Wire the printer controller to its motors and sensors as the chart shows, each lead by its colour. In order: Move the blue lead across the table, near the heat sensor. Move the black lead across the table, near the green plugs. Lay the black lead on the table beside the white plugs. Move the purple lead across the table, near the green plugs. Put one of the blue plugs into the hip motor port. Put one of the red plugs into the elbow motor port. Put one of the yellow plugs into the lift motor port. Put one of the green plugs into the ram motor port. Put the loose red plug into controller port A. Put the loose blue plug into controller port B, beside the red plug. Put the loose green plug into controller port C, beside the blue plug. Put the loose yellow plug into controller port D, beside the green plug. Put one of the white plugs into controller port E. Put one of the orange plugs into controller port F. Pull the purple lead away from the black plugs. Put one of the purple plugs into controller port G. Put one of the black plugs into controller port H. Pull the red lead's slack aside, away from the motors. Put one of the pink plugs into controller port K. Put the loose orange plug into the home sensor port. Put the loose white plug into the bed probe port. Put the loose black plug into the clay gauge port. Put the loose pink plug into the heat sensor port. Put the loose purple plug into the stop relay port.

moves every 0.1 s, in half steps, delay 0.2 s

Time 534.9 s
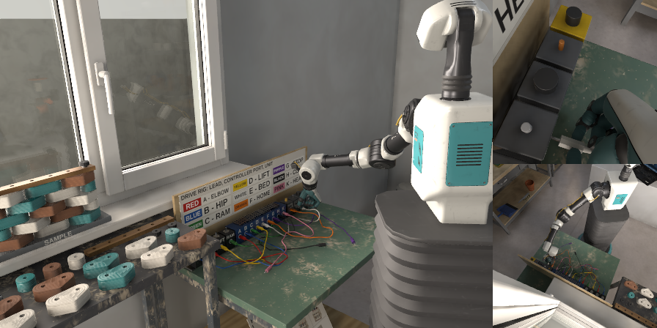C518 R554690663454589499571538559002t516534606i519557608m506544567r490542560l478541554e622611606

R482494511496512498500t502512494i502488493m500500499r500500499l500500499
R482494511496514496500t503515492i503485490m500500497r500501497
R482494511496514496500t504517491i503483489l500501498
R480490511498510498500t505519489i503482487m500500497r500501498l500501498
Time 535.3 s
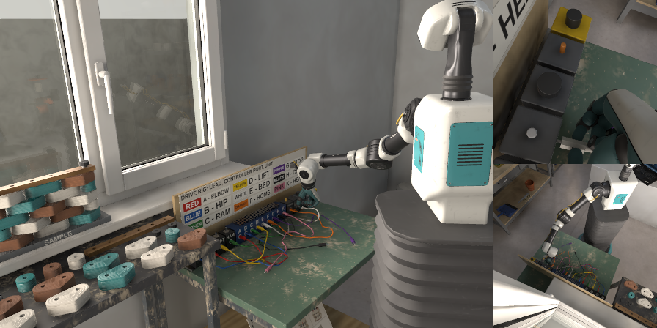C518 R553690664455589500575538554000t514535606i520556608m506544567r490541560l479540554e616612605

R482490509t507521488i504480486m500501498r499501498
R486492506t508522486i504478483m500501498
R494494502502496502500i505478483
R502494498504490504500l500500499
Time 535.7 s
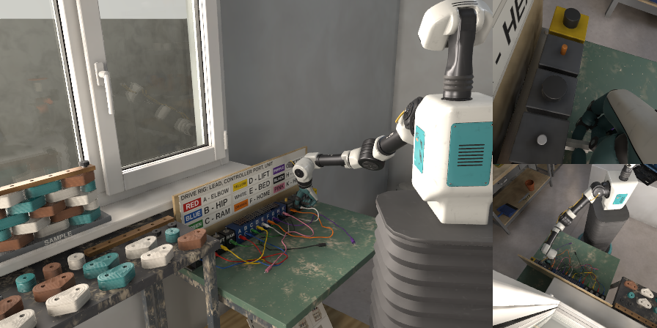C518 R552690665457590501579537549000t512536605i519556608m506545564r490543557l478541552e611611605

R506496494504486504500
R508496492504486504500
Rt507521487i504479484r500500499
R506496494502496500500t505517490i503482488m500500499l500501500
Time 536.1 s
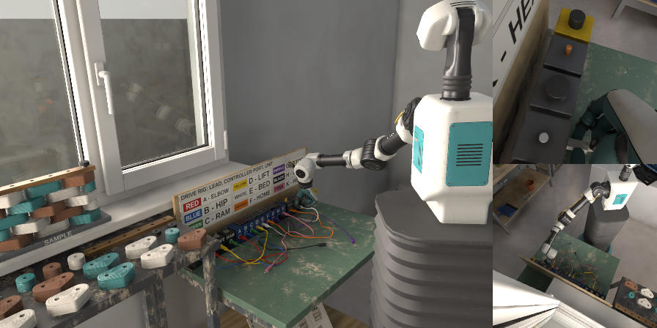C518 R552690665455589500575538554000t514536605i519556608m506545563r489543556l478541551e616611606

Rt505519488i504481486
Rt505522486i504479484
Rt505523485i504478483l501500500
R502496496m500500501
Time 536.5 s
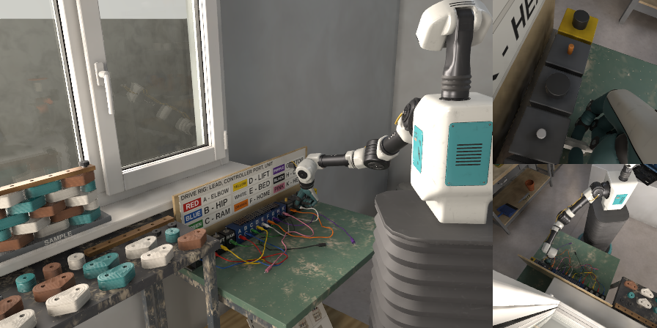C518 R552690665455589500573538557000t515536606i519556608m506545562r490543556l477542551e617612606

hold
hold
hold
R502496498
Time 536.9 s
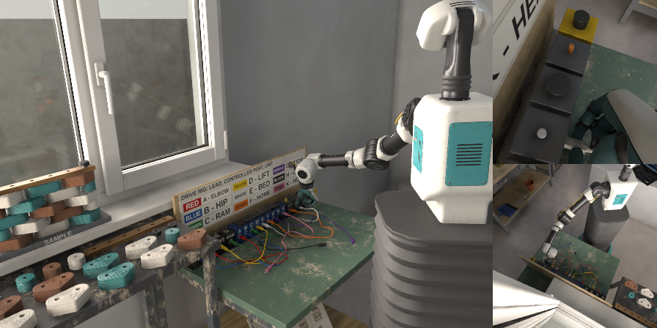C518 R552690665455589499573538557000t515536606i519556608m506545563r490543556l478542550e617612606

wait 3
Rt504516491i503483489
R506494496t501505498i501494497
R508494494t500499500i500501500
Rt500497500i500503500
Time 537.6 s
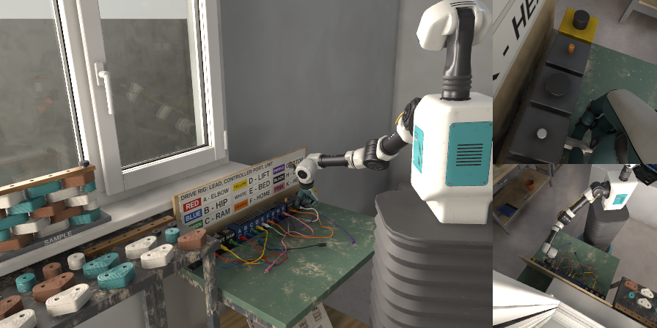C518 R552690665455589499573538557000t515536606i519556608m506545563r490543556l478542550e617612606

Rt500495499i499506499r500500501
Rt499483499i497519498m500499505r500499502l500499501
Rt500484501i497517499m500498507r500498506l501498505
Rt501490502i498510500m500498508r500499504l501497505
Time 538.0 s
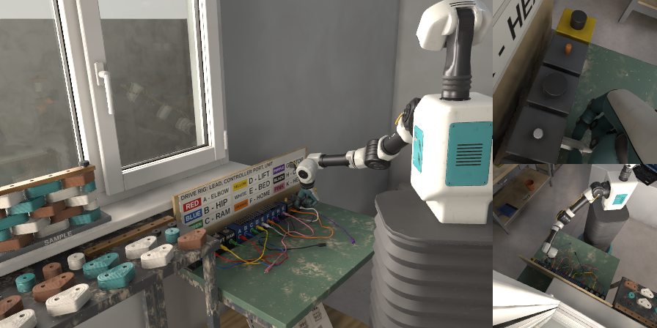C518 R553690664455589500573537557008t515531606i519561608m506545563r490543556l478542551e618611606

Rt502498500m500500506r501497504l501498506
Rm500501504r500498504
Rl500501503
Rt500501500r500500502l500500502
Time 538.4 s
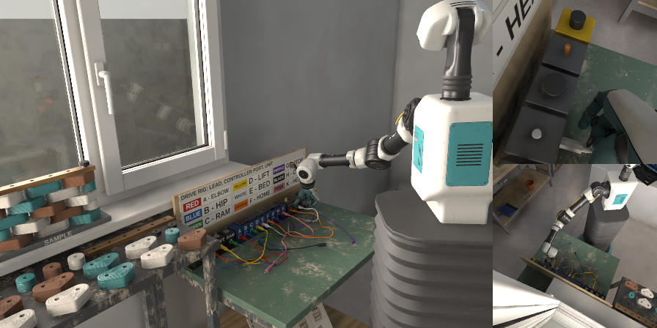C518 R553690664455589500573537557026t516518607i516575608m506543572r490540562l479539557e618611606

R504494498m500500501r500501502
R510486498500502500500
R518478495498506502500
R526474487494520502500
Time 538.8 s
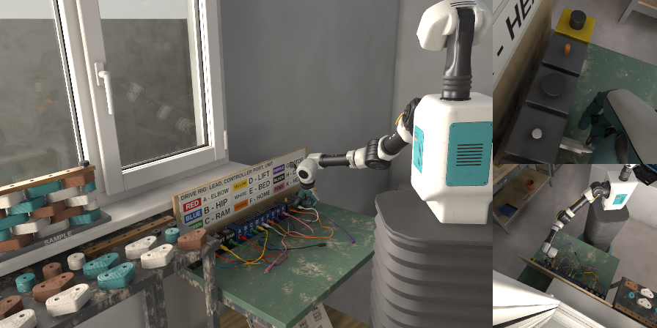C518 R553690664455589500573537557025t516519607i516575608m506544574r490540565l478539559e619611606

R531476477490534502500
R529486465486546502500
R523498459484554503500
R512506454484562503500
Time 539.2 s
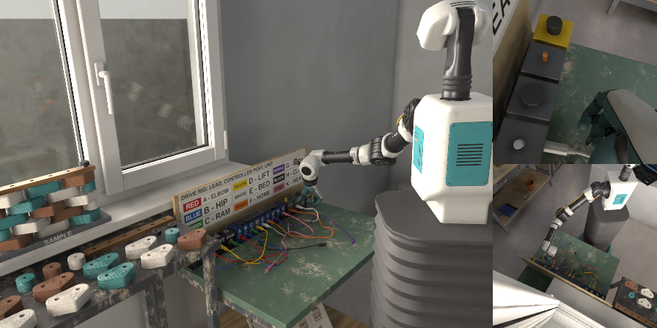C518 R558686662454589503581541542025t516519607i516575608m506544574r490540566l478539559e624608608

R504506450484562503500
R496504444484562503500
R490502438484562503500
R484500433484562501500
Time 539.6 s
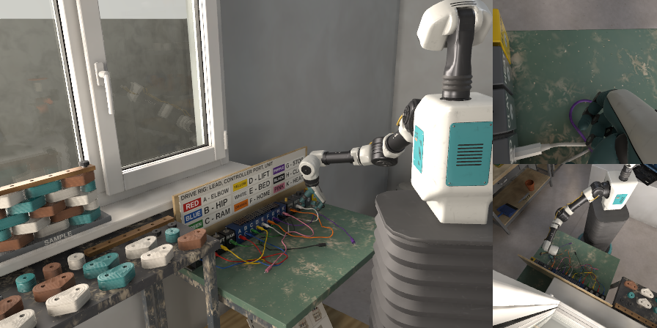C518 R560687653455588513589545502025t516519607i516575608m506544574r490540566l478539559e623611607

R482498431484562499500
R483498427484562497500
R483498425484560497500
R487500420484560493500
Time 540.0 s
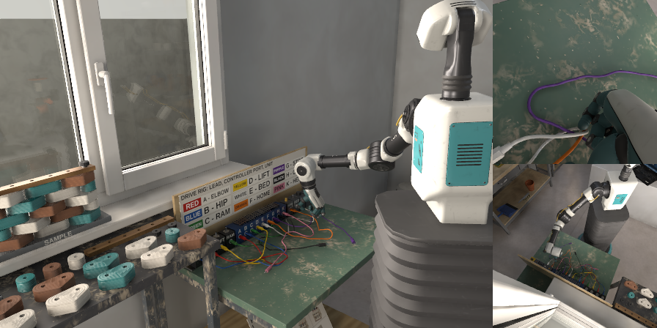C518 R557688641462590521581543460025t516519607i516575608m506544574r490540566l478539559e619614604

R491502418482560489500
R493504410481558483500
R497504406481556479500
R501502404481554473500
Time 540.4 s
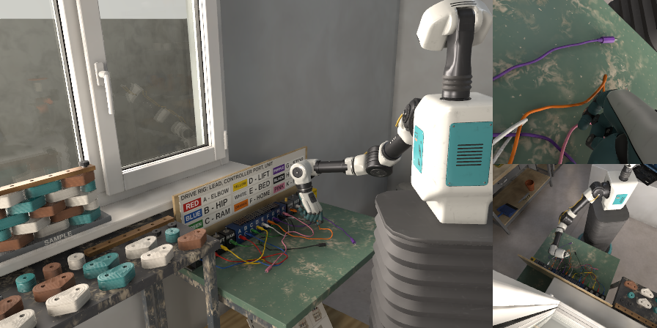C518 R555689625477595523559532426025t516519607i516575608m506544574r490540566l478539559e616619600

R505500404483552469500
R507494408483548467500
R507490420485544467500
R510492436487536468500
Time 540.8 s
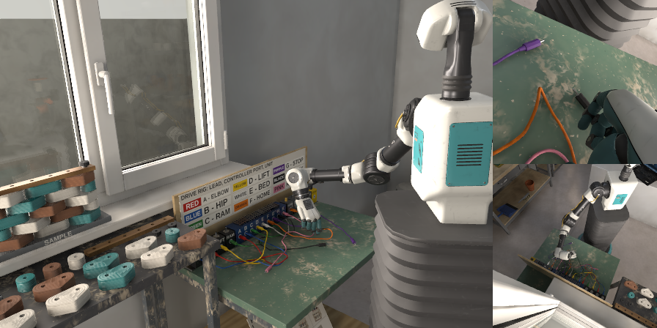C518 R556690606504599515532513406025t516519607i516575608m506544574r490540566l478539559e613624594

R512500452491526474500
R513508470493516484500
R512512486498508492500
R508508494
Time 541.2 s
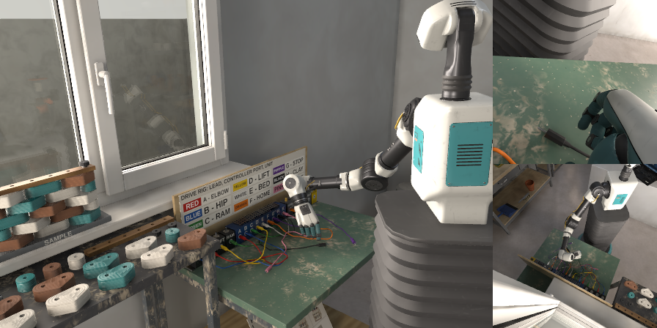C518 R559690594525597504511501401025t516519607i516575608m506544574r490540566l478539559e610627590

hold
hold
R506506498t501504500i501495500
R512516498
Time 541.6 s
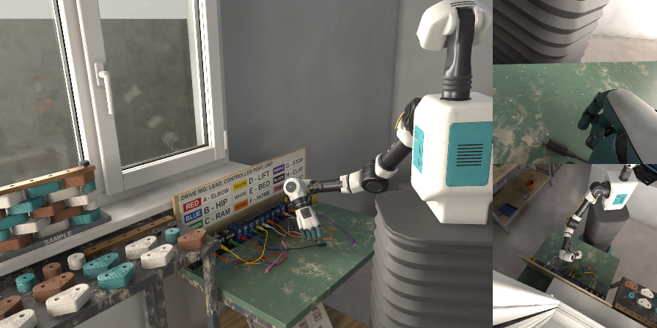C518 R560691592527596503509500400025t516519607i516575608m506544574r490540566l478539559e610627590

R516526497i501495500
R514526500t500502500i500495500
R510524500i500495500
R504518498t500503500i500495500
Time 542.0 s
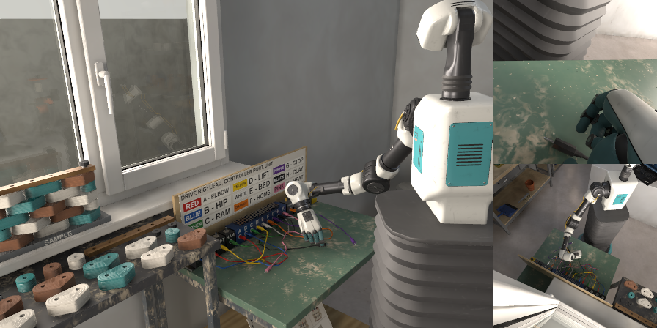C518 R563696592527596503510500400018t517523607i517568608m506544574r490540566l478539559e611628589

R502510498t501504500i501495500
R500502498t501504500i501495500
Rt500504500i500495500
R504500498t500504500i500495500
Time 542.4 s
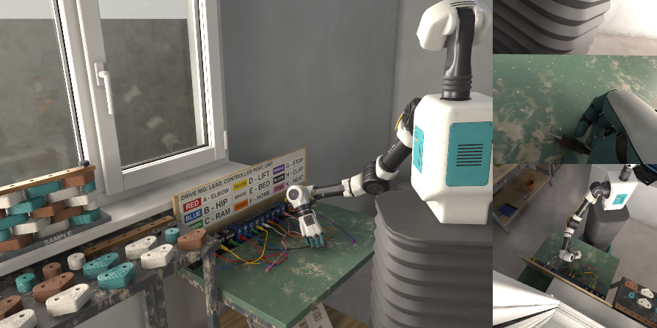C518 R563699593527596503510500400011t518527607i518562608m506544574r490540566l478539559e611628588

R502498498t500504500i501495500
Rt500504500i501495500
R500498498t500504500i501495500
Rt500503498i500496498
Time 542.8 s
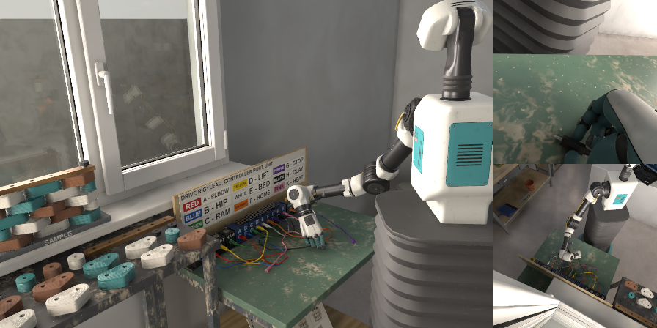C518 R563699593527596503510500400004t518531607i519557608m506544574r490540566l478539559e611628588

Rt501512494i502489492m500500497r500500498l501501498
Rt502520488i504482486r500500497
R500498498t503522487i505480485m500500497l501500497
Rt502519490i504481488m500500497r500500497l501500497
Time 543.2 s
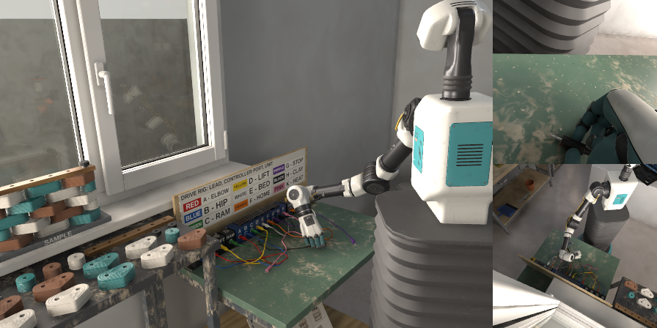C518 R563699593527596503510500400001t518534605i519555607m506544572r490540564l479540558e611628588

Rt501514493i503485491m500500497r500500497
R500498498t501510495i502488494m500500497r500500497l500500498
Rt501513493i503486491m500500497r500500497l500500498
Rt502516491i503483489m500500497l500500498
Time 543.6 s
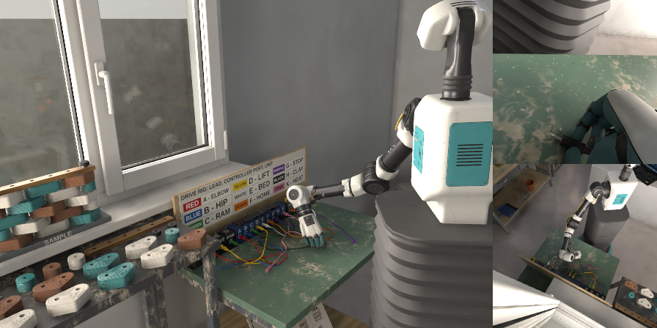C518 R563699592527596503510500400000t518534606i519555608m507544568r490540561l479540555e611628588

Rt502518489i503481487m500500497r500501497l500501498
Rt502520488i504480486m500500497l500501498
Rt503522486i505478484
R500494498500498500500m500501498r500501499l500501499
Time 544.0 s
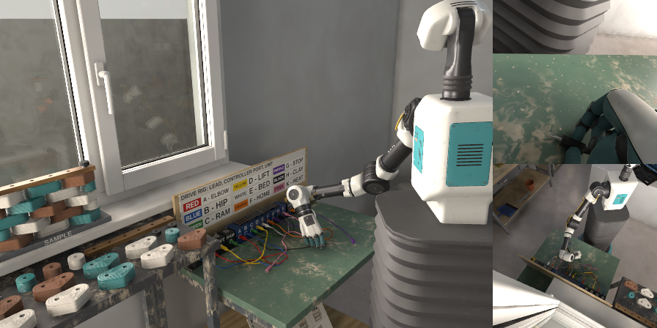C518 R563699592527596503510500400000t518534606i519555608m507544565r490541557l479540552e611628588

R500482500500498502500
R502470510500492508500t503520487i505480485r499501499l500501499
R509460524501482518500t502516490i504483488m500501499r499501499l500501499
R515460537503470528500t502512494i503487492m500501498r500501498l500501498
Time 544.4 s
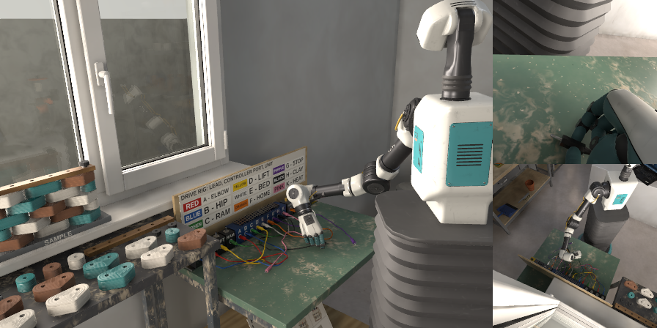C518 R563697593525597503512500401000t518535606i519555608m507545563r490541556l478541551e612628589

R520466547505462534500t501509495i502489493m500500499r500501499l500500499
R522474555507454538500r500502500
R522480559509450536500l500500501
R522482561511448534500
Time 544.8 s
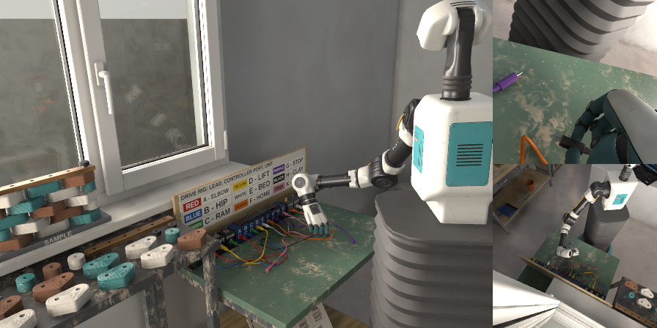C518 R565690603502599510535509407001t518534607i522555608m507545561r490543555l478542550e623623596

R524484563513446530500
R524486565517446525500
R524488565519444521500
R524490565519442519500
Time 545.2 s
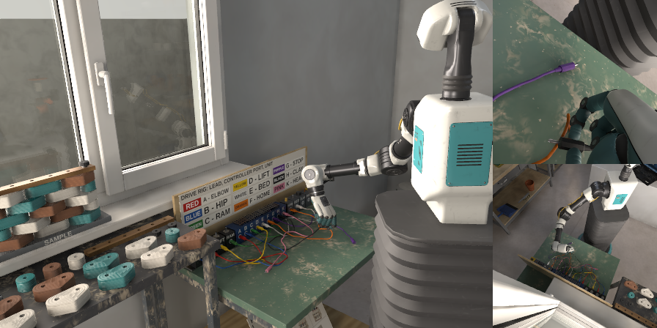C518 R569688616477596515562526426001t517534607i523555608m507545562r490544556l478542551e632614604

R524490561519442517500t503510494i498489493m500500501r500499500
R522490559518442513500
R520488557518442511500
R518490557518442507500
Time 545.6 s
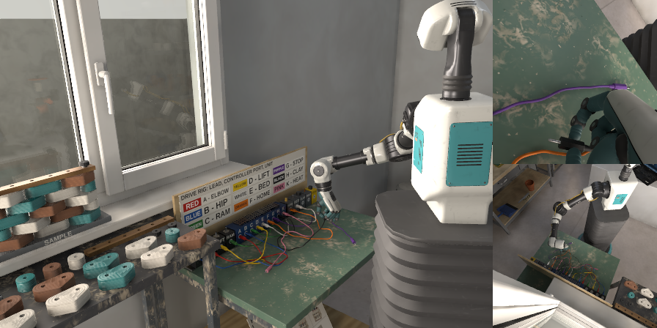C518 R573686628459590513581543460001t517534607i521555608m507545562r490543556l478542551e639604610

R518488557520440505500
R516490555520440501500
R514488554522440499500
R514490552522442499500
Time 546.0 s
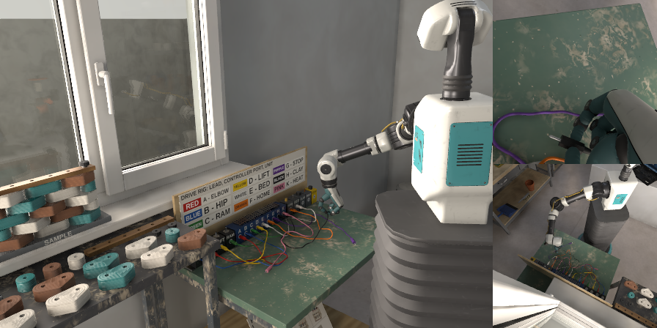C518 R576685640451587506587549501001t518534606i520555608m507545562r490543556l478542551e642593614

R512490550520442497500t503511494i501488493
R510492546520442497500t503510494i501489493
R504492544520442495500t502510494
R497496540516452495500i502489494
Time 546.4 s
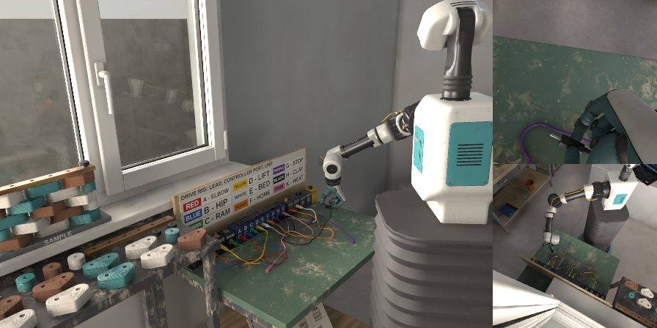C518 R578683650451587498579545542001t520534606i519555608m507545562r490543556l478542551e642585617

R491500534512464496500
R489502524508478498500
R488502514t500510495i499488492
R490500506502496500500
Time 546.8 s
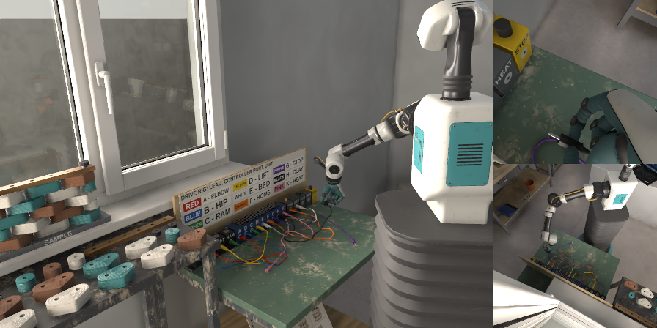C518 R577684657455589493565538566001t520534606i523555609m507545562r490543556l478542551e642587617

hold
Ri502489493
hold
hold
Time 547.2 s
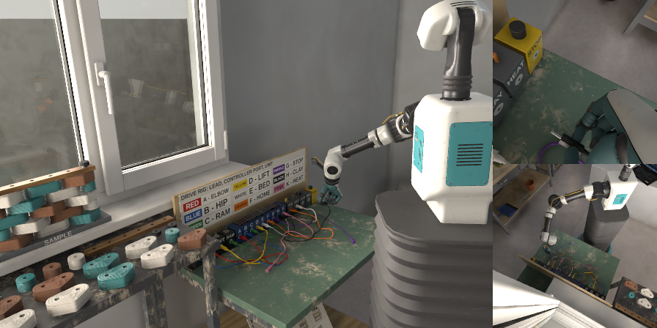C518 R576685658455589493564538567001t520534606i519555608m507545562r490543556l478542551e642589616

hold
hold
hold
R492498508500498500500
R483498519498496498500
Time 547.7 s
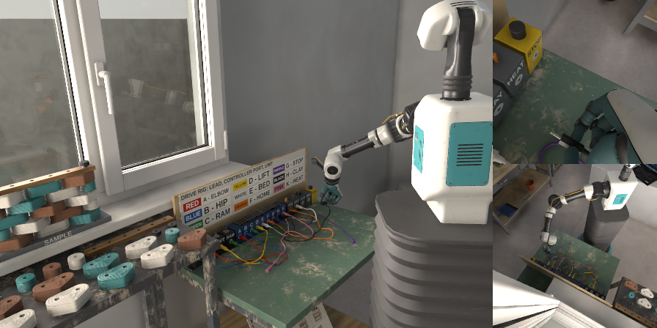C518 R576685658455589493564538567001t520534606i520555608m507545562r490543556l478542551e642589616

R471502529498494496500
R465506533498492496500
R463514531498492498500t500511494i502487492
R467518527498494498500t500514492i502485490
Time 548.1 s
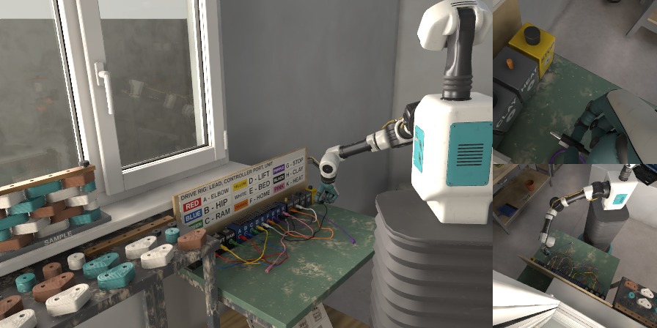C518 R571685663457590490562537569001t520534606i520555608m507545562r490543556l478542551e638598613

R473518523t501516491i503483488
R481516517t501518489i504482487
R486508512t502520487i505480484
R488502508t501517491i503483488r500501499
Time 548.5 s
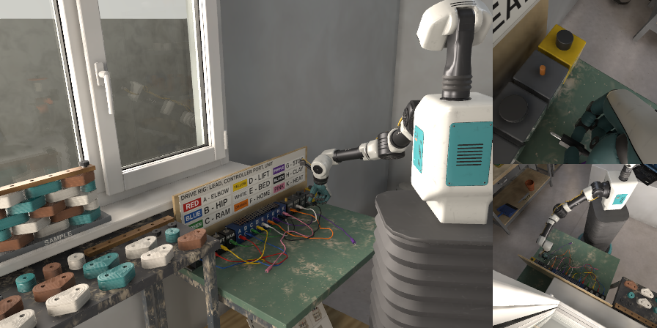C518 R566690669458590487560538570001t519534606i519555608m507545562r490543556l478542551e629606610

R488496510t501512494i503487492m500500499l500500499
R488498508t500509495i502489493
R492496504l501500500
hold
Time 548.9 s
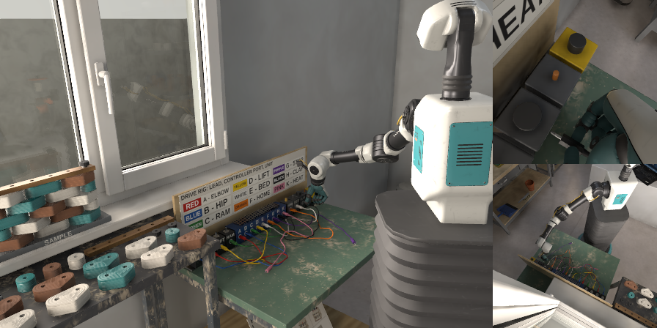C518 R563690671458590487560538570001t519534606i519555608m507545562r490544555l477542550e624607609

Rt500511495i500487491m500500501
Rt500513493i500484489r500500501
Rt501515491i501483487
Rt501516491
